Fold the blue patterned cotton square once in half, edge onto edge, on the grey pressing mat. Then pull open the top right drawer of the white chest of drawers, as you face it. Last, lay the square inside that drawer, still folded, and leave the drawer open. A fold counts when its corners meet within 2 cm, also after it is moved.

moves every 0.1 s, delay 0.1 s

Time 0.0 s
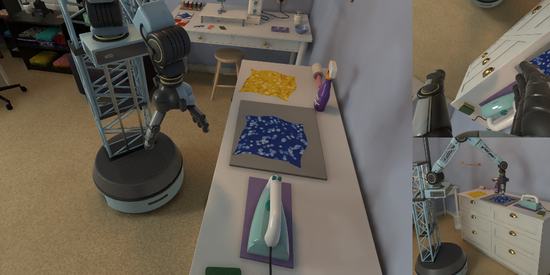C542 R479640412500600500584500554152t500408676i530590678m500590678r470590678e415500479

hold
Ri500503499r500503499
Ri500513494r500513494
Ri500520490r500520490
Ri500528482r500528482
Ri500522485r500522485
Ri500515489r500515489
Ri500508494r500508494
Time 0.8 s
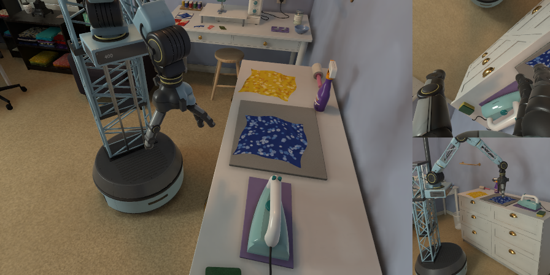C542 R479640412500600500584500554152t500407676i530620661m500590678r470620661e415500479

hold
hold
R503498502500501500500t500504500m500497500
R507495504500504500500t500507500m500493500
R515489508500508500500t500510500m500490500
R524483513500513500500t500511500m500489500
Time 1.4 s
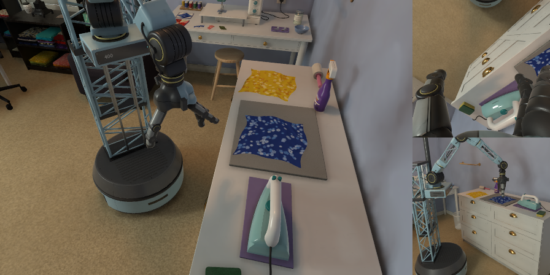C542 R481638413500600500586500551149t500412676i530624658m500585679r470624658e417499481

R534477519500517500500t500510499m500490499
R540472522500520500500t500508499m500490499
R543471524500521500500t500507499m500490499
R544472524500521500500t500506500m500489500
R545475525500521500500t500507500m500489500
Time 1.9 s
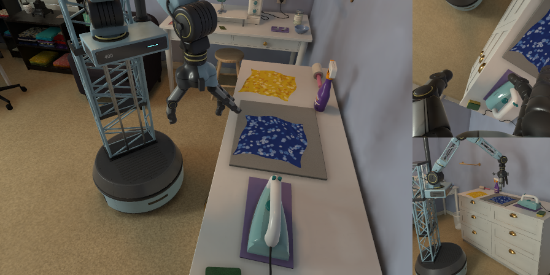C542 R499625424501600500598499520120t500425676i530623658m500569678r470623658e427495491

R547478525500520500500t500507500m500488500
R547482526500520500500t500508500m500488500
R547486525500522500500t500509500m500488500
R547489526500523500500t500509500m500494500
R548492527500522500500t500509500m500495500
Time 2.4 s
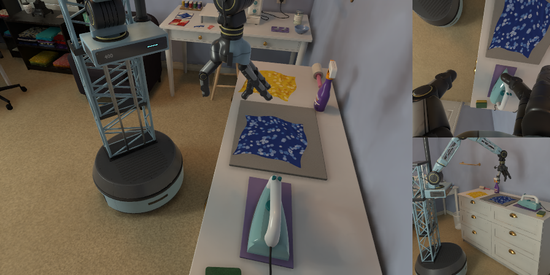C542 R521616436500600500599500486096t500434676i530623658m500553678r470623658e438495498

R550494527500522500500t500509500
R550495527500522500500t500509500
R551496528500521499500t500499500m500498500
R550496527500520499500t500506500i500499501m500486499r500499501
R550497528500520499500t500501500i500501499m500500501r500501499
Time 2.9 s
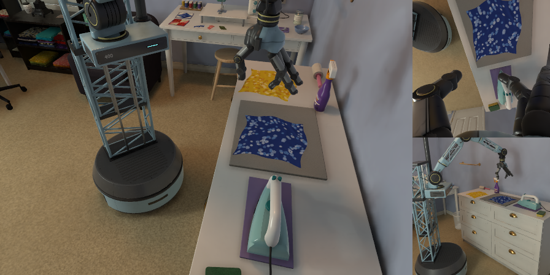C542 R549612452500600500584500445080t500444676i530623658m500548678r470623658e457501505

R550497527500521500500t500505500
R547497526500520500500t500502500m500503500
R542497522499517500500t500503500i500502498m500503500r500502498
R532497517499513499500
R521498511500509499500t500502500
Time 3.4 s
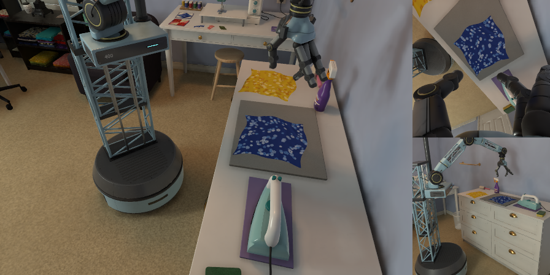C542 R571611464499600500562501422075t500448676i530623659m500546678r470623659e471509510

R510499506500505499500i500503497r500503497
hold
hold
hold
hold
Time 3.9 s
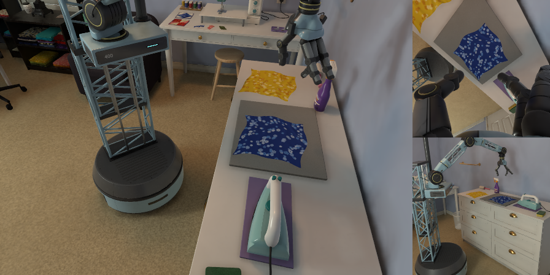C542 R577610467500600500555500416075t500449676i530622659m500548678r470622659e474512512

hold
R498503502t500502500i500502498m500498500r500502498
R496508505t500505500m500494500
R492515509501499500500t500509500m500491500
R489521514501498500500t500511500i500503497m500489500r500503497
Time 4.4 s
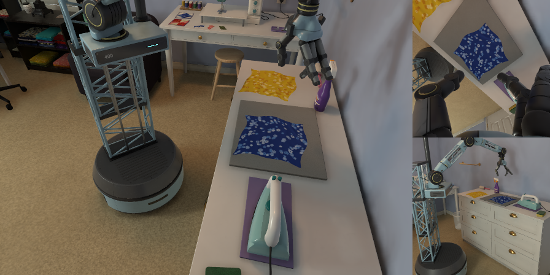C542 R576612468500600500555500416072t500451676i530622660m500546678r470622660e474511513

R484530519501498501500t500512500m500488500
R482537523501498501500t500511500m500494500
R480541525501497501500t500506500m500494500
R479542526501497501500t500501499m500498499
R479542526501497500500t500504499i500503498m500491498r500503498
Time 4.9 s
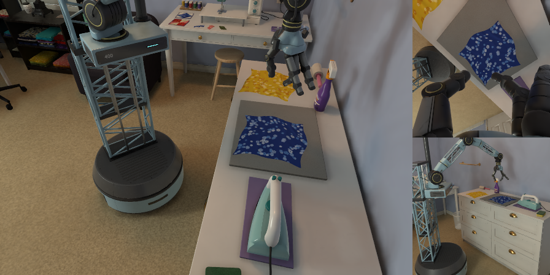C542 R567630479499600502559502419044t500465676i530621660m500533678r470621660e472508515

R479542526501497500500t500502500i500504496m500498500r500504496
R479542526501497501500t500504499i500503497m500496499r500503497
R479542526501498501500t500501500i500502498m500503501r500502498
R481540523502498501500
R484537519502497501500
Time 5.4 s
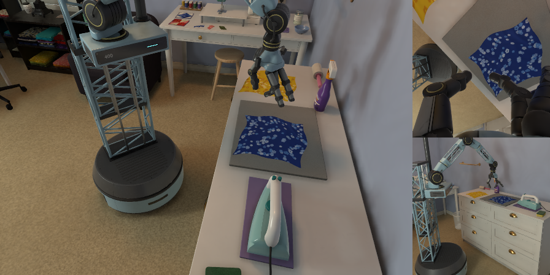C542 R556653493497600503562504422038t500467675i530624657m500529678r470624657e474509517

R488533515m500501500
R490531512
R493530508
R496530505
R498530503
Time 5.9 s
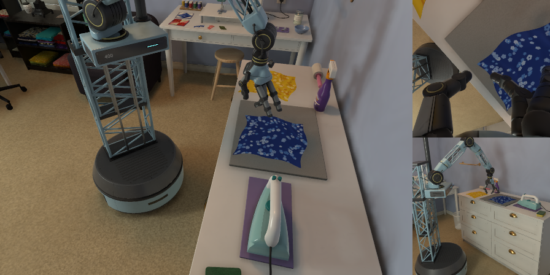C542 R551668499496600504564506423040t500467675i530624657m500530678r470624657e478513516

R499528502
R499521500
R499513499
R500506500
hold
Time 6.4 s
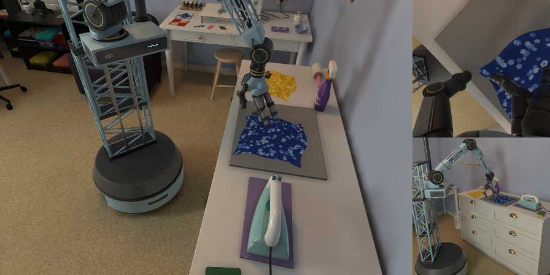C542 R550680499496600504564506423040t500467675i530624657m500530678r470624657e483520515

hold
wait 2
R499500500
R499502500
R500504500
R500505500
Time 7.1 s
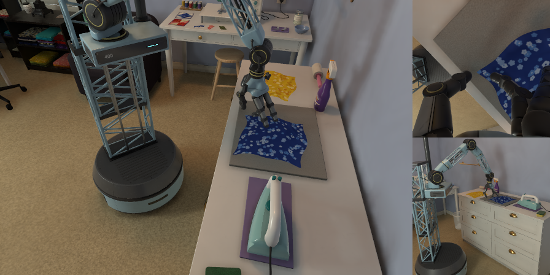C542 R550681499496600504564506423040t500467675i530624657m500530678r470624657e484521514

R500505500
R500506500
R500506499
R500506499
R500505500
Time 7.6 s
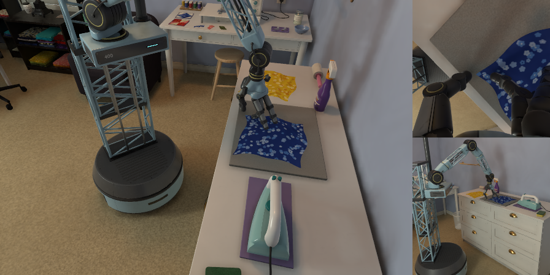C542 R550684499496600504564506423040t500467675i530624657m500530678r470624657e485523514

R500500500
R499499500m500501501
hold
hold
hold
hold
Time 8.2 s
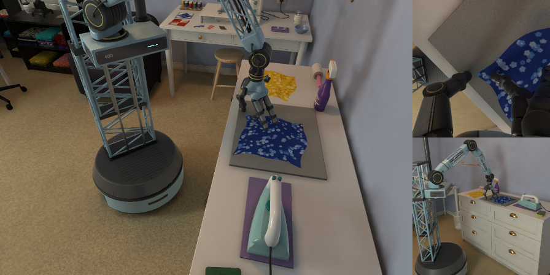C542 R550685499496600504564505423040t500467675i530624657m500530678r470624657e485523514

R498501502
R495501503
R490501506
R485501508
R483501510
R481501511
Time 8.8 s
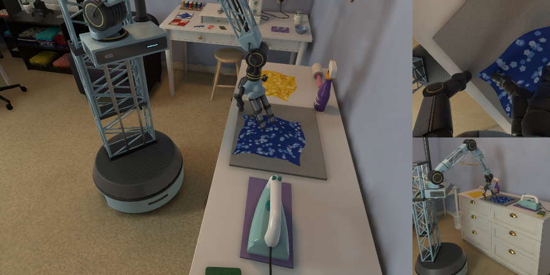C542 R546685502497600504564505423041t500467675i530624657m500532678r470624657e483520515

R481501512
R480501512m500498500
R481501512
R481501511
R484502510m500498500
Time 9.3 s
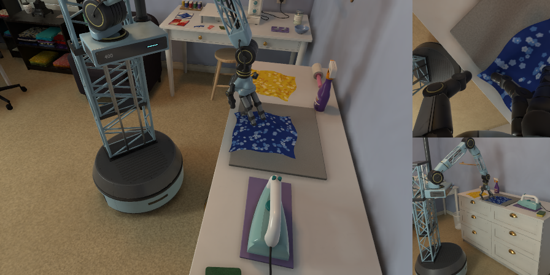C542 R537685507497600504564505423041t500467675i530624657m500531678r470624657e481515518

R487504507
R491507506
R492509505m500497500
R490510506501500501500
R487511507
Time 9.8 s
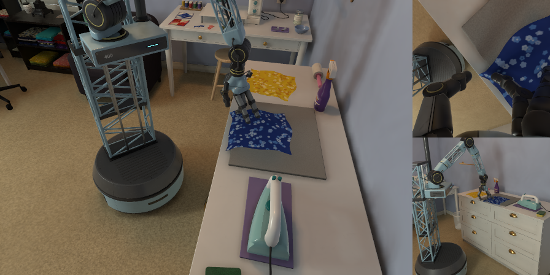C542 R533685510498600503564504423043t500467675i530624657m500533677r470624657e480514519

R485511508m500494501
R488504506m500499500
R489500506m500501501
R492500504m500502501
Rm500502501
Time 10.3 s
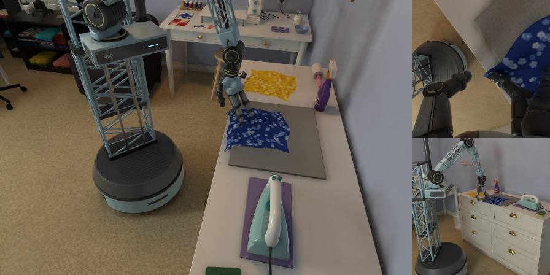C542 R526688513497600504564505423038t500467676i530624657m500529678r470624657e480513520

R499501501m500502501
R500501500
Rm500502501
hold
R498501501
R497502501
R497502501m500502501
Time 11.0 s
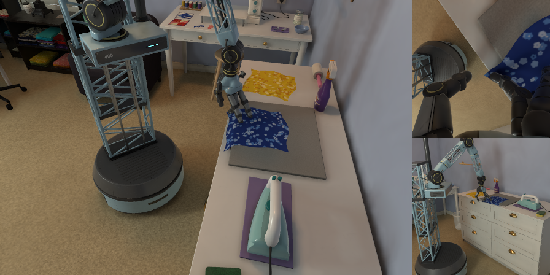C542 R525688514497600504564505423040t500467676i530624657m500531678r470624657e479513520

R498502500500500500500
R498501501497499497500
R497502502493499493500
R497503502490498490500
R498504501489497489500
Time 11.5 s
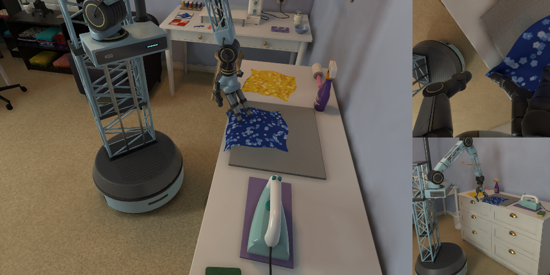C542 R524688514504600497565495424041t500467676i530624657m500531678r470624657e481511529

R499505501489497489500
R499505501489497490500
R500505501489497490500m500501500
R500506500488497489500e517515554
R500507499487497488500m500500501e519521555
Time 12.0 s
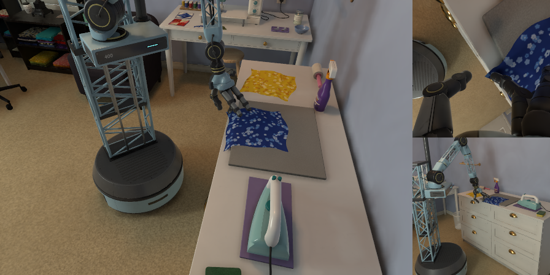C542 R524690514523595480565469431041t500467676i530624657m500531678r470624657e487514554

R499507498487497487500m500499500e520528557
R500507499487497487500e521534556
R500508498486497487500e521539553
R501508497486497487500e520544549
R501507497486497487500
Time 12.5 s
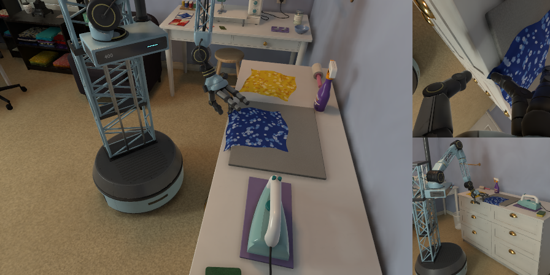C542 R524693513543582463559443443041t500467676i530624657m500532678r470624657e495526574

R501507498486497487500m500498500
R501507497486497486500m500497500
R501506498488497488500t500502500m500497500
R501502498493498493500t500501500m500496499
R501499499t500504499i500496504m500491498r500496504
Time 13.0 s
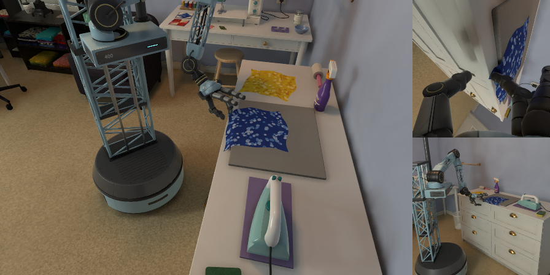C542 R525695511563559449546419463041t500468675i530624657m500532678r470624657e503553596

R501498499499500499500t500505499i500493506m500491498r500493506
R502498499500500500500t500506499i500493506m500491498r500493506
R502498499501500502500t500500501i500503497m500500501r500503497
R501496499503500503500t500502501m500498501
R501495499504500505500t500502501m500497501
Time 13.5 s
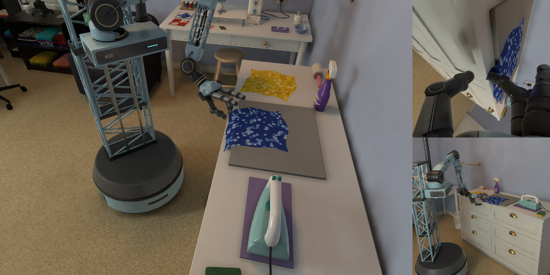C542 R526694510563559449546419463030t500473675i530619662m500526677r470619662e503551595

R502493498505500506500t500504500
R502492498506500506500t500504500m500495500e492471484
R502491498506500506500t500504500m500495500e491472483
R502492498505500506500t500504500m500495500e491472482
R502493499504500506500t500504500m500496500e490475482
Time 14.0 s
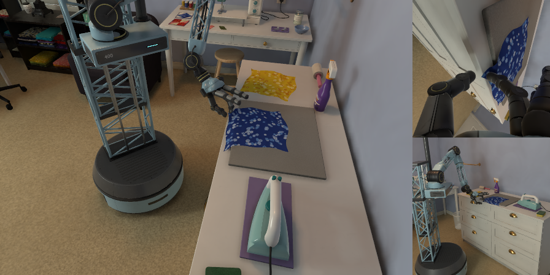C542 R527691510556569455554428456021t500476676i530625657m500520678r470625657e499536586

R500496499503500504500t500501500m500498499e494484489
Rt500504499i500497503m500494498r500497503
R500499500t500501500i500501500m500499500r500501500
Rt500504501m500498501
Ri500501499m500498501r500501499
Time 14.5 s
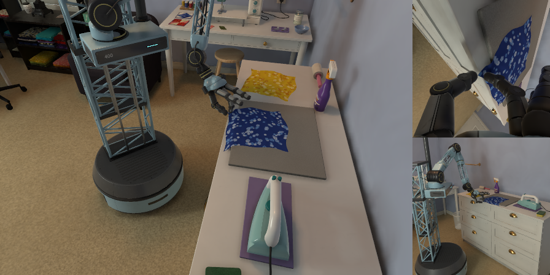C542 R527689510553573457557432454012t500480675i530625657m500515677r470625657e497532583

Rt500504500m500496500
Rt500505500m500495500
Rt500506500m500495500
Rm500496500
Rt500505500m500495500
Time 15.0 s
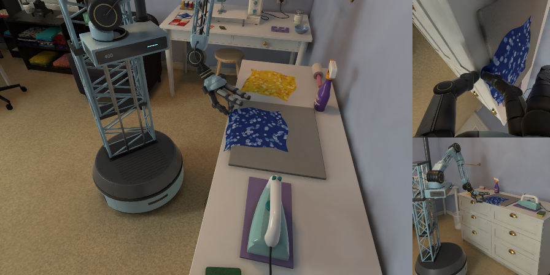C542 R527689510553573457557432454001t500486676i530623659m500510678r470623659e497532583

Rt500506500m500495500
hold
Rt500503499m500497499
Rt500507497i500501499m500491496r500501499
Rt500508496i500497503m500489495r500497503
Ri500494505m500489496r500494505
Ri500493505r500493505
Rt500508497i500494505r500494505
Ri500494504r500494504
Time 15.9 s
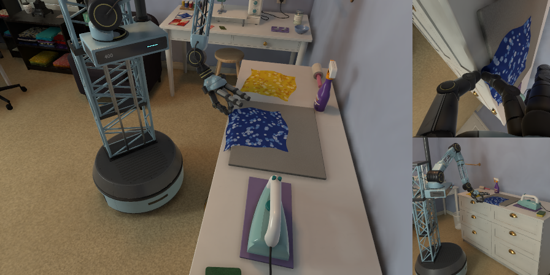C542 R527689510553573457557432454000t500488677i530617663m500510679r470617663e497532583

Ri500493505r500493505
Ri500497502r500497502
R501498499501500501500
R501495499502500503500
R503491498504500505500
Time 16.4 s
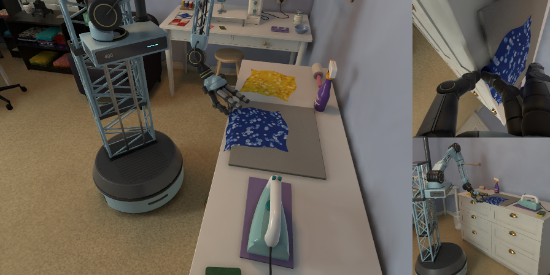C542 R527689509552574458558433453000t500487677i530608671m500509679r470608671e496530582

R504488497507500507500
R506484495509500510500t500510496i500504497m500488495r500504497
R506482494509499511500t500509496i500505497m500489495r500505497
R505483495508499510500i500506496r500506496
R504486495507500508500t500510496i500505496m500487495r500505496
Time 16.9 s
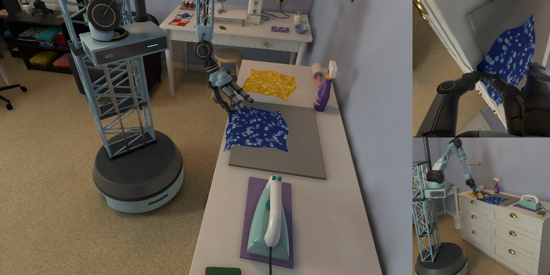C542 R529682508540586468567449446000t500488677i530610669m500509679r470610669e486513565

R504490496505500506500t500511496i500502499m500486494r500502499
R502494498503500504500t500511495i500499501m500485493r500499501
Ri500499500r500499500
R500499500t500508497i500498501m500489496r500498501
Ri500499500m500490496r500499500
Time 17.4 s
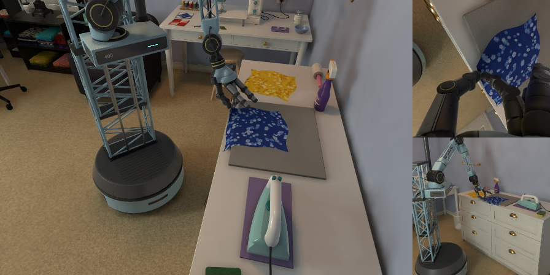C542 R530679507533591473571458443000t500488677i530610669m500509679r470610669e482508557

Ri500504497r500504497
hold
R500499500501500500500t500507497i500507495m500491496r500507495
R502498497502502501500i500507495m500492497r500507495
R506496493503505502500i500508494r500508494
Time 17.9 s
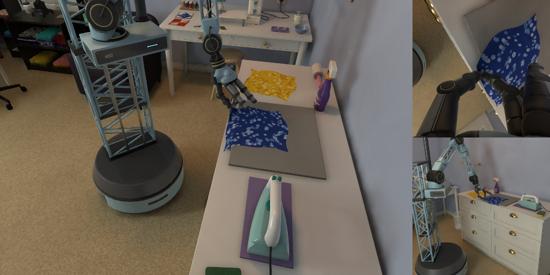C542 R530679507532591474570458442000t500488677i530607671m500509679r470607671e482507555

R510494487504508504500i500508494r500508494
R515492482506511506500
R517490477509514507500i500507495r500507495
R518488473510516508500
R516489471510517508500
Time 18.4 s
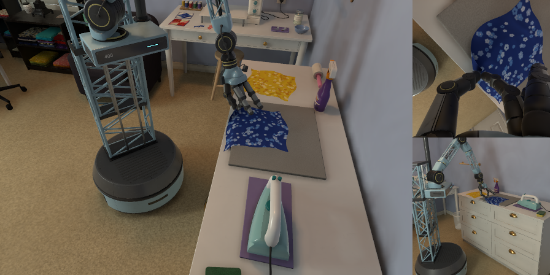C542 R537675497517596480559474424000t500488677i530613667m500509679r470613667e478506539

R513492472509517506500m500491497
R508496475507518503500i500501499m500490496r500500499
R504498479505520502500t500508497i500499500r500499500
R502498481504521501500i500499501r500499501
R501499480504520500500
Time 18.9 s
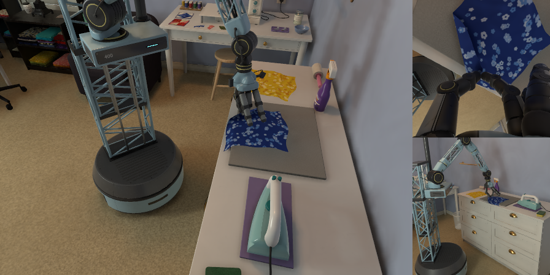C542 R542672486505599488531487406000t500488677i530611668m500509679r470610669e479510528

R499500478504520500500
R499501478504520500500
R498501478504521500500i500501499
R497501479504521500500
R496502479504520500500
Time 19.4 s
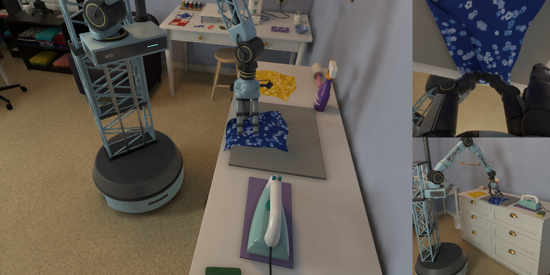C542 R541673475502600495495495400000t500488677i530611668m500509679r470613667e481514522

R496503480504520501500
R495503480504520501500
R493504481504520500500
R491506481502520499500
R488507480501520499500
